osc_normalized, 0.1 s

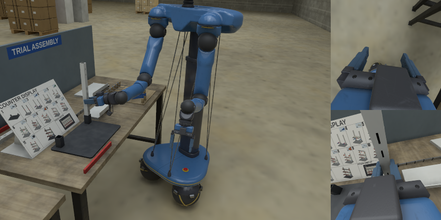R 676 -173 900, 49 -84 -23, -86 -51 0, 25. L 462 397 761, 31 14 -94, 51 -86 4, 94. Base. Camera 1379 1166 1537, -65 -63 -42, -71 70 4

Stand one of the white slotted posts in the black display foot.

[-0.002, -0.001, -0.003, 0.003, 0.004, 0.000, -0.17, 0.000, 0.000, 0.000, 0.000, 0.000, 0.000, -1.00, 0.000, 0.000, 0.000]
